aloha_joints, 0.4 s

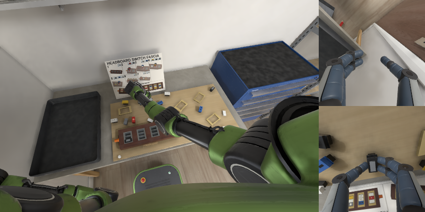R joints -25 38 43 -36 -97 -54, 640 -38 42, 13 1 -99, 13 99 3, 17, tips 0 -16 144, 12 19 146, -12 19 146. L joints 63 -6 138 -44 -101 -122, 159 570 248, 2 24 -97, -75 64 14, 40, tips 0 29 146, 12 -28 147, -12 -28 147. Torso joints 709. Base. Head -14 59. Camera 99 -14 879, 50 -12 -86, -24 -97 0
[1.105, -0.107, 2.412, -0.774, -1.765, -2.122, 0.32, 0.000, 0.029, 0.146, 0.012, -0.028, 0.147, -0.012, -0.028, 0.147, -0.434, 0.662, 0.750, -0.622, -1.691, -0.945, 0.14, 0.000, -0.016, 0.144, 0.012, 0.019, 0.146, -0.012, 0.019, 0.146, 0.709, 0.000, 0.000, 0.000, -0.243, 1.029]

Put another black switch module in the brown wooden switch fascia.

[1.106, -0.108, 2.412, -0.774, -1.764, -2.123, 0.32, 0.000, 0.030, 0.146, 0.012, -0.028, 0.147, -0.012, -0.028, 0.147, -0.437, 0.618, 0.921, -0.642, -1.771, -1.061, 0.02, 0.000, -0.004, 0.139, 0.012, 0.009, 0.142, -0.012, 0.008, 0.142, 0.709, 0.000, 0.000, 0.000, -0.240, 1.029]
